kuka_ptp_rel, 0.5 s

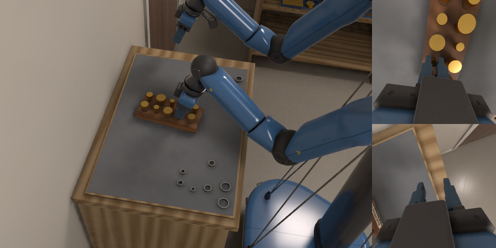R joints 16 25 97 3 -102 -6, 611 -358 114, 33 -5 -94, -16 -99 0, 40. L joints -31 23 92 -7 -100 20, 551 -36 66, 28 -3 -96, -16 -99 -2, 13. Torso joints 697. Base. Camera 435 811 1070, 7 -62 -78, -99 -16 4

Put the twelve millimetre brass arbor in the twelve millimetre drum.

R: PTP_REL {A1 0.01, A2 0.01, A3 -0.06, A4 0.01, A5 0.03, A6 -0.01}
L: PTP_REL {A1 0.04, A2 0.68, A3 1.37, A4 -0.05, A5 -2.04, A6 -0.30}
L: GRIP(27.8)
